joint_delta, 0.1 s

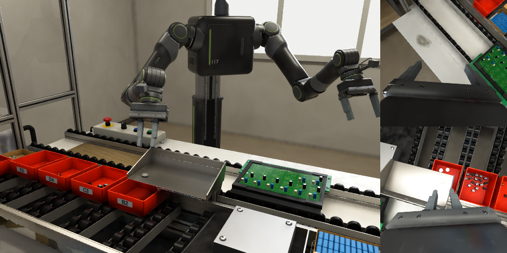R joints 27 41 91 26 -89 -151, 615 -479 185, 48 -23 -85, -42 -91 1, 29. L joints 46 12 83 10 -94 9, 720 234 238, 56 0 -83, 0 -100 0, 110. Torso joints 753. Camera 1460 -620 526, -90 30 -32, 31 95 0

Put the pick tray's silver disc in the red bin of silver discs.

R521484491494485487500 L499501502502507501500
